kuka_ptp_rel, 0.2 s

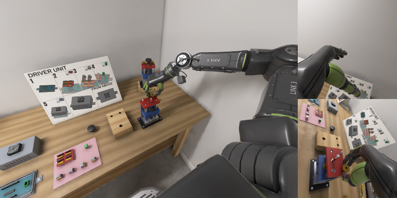R joints 122 69 -131 105 -53 40 136, 466 -266 177, 6 9 -99, 52 85 11, 23, tips 14 28 124, 24 66 125, 6 67 125, -10 42 56, -22 42 51. L joints 104 56 -33 126 66 -93 106, 398 193 608, 65 -64 -41, -76 -54 -37, 96, tips 15 12 123, 21 -106 124, 4 -106 125, -13 -107 122, -28 -104 102. Torso joints 471. Base. Head -29 45. Camera 92 -39 583, 62 -34 -71, -48 -88 0

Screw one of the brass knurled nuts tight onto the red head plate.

R: PTP_REL {A1 -9.29, A2 -4.30, A3 10.54, A4 -10.45, A5 9.94, A6 15.62, A7 -21.55}
R: GRIP(30.5)
R: SET_thumb({thumb_x 0.7, thumb_y -2.0, thumb_z 1.1})
R: SET_index({index_x 0.2, index_y 1.2, index_z 0.1})
R: SET_middle({middle_x 0.0, middle_y -0.6, middle_z 0.0})
R: SET_ring({ring_x 0.2, ring_y -0.6, ring_z 6.2})
R: SET_little({little_x 0.4, little_y -1.5, little_z 4.3})
L: PTP_REL {A1 -0.26, A2 0.24, A3 0.11, A4 0.21, A5 0.03, A6 0.16, A7 0.05}
SET_torso({t1 1.1})
